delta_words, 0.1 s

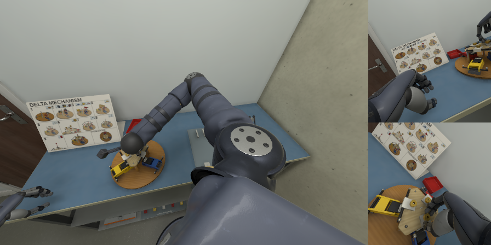R -226 531 321, 0 100 -1, -41 0 91, 18, tips 14 29 125, 24 62 125, 6 62 125, -10 43 56, -22 42 51. L -545 560 120, 27 88 38, 19 34 -92, 20, tips 15 -30 124, 21 -64 126, 4 -64 125, -12 -65 122, -27 -67 110. Base. Head -55 46. Camera 661, 0 72 70, 100 0 0

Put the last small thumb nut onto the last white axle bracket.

R down 1 ccw 26 open 4t500499500i500502500m500501500r500499501l501500501 L right 0 close 1t500500500i500500500m500500500r500499500l500499500 B500500500
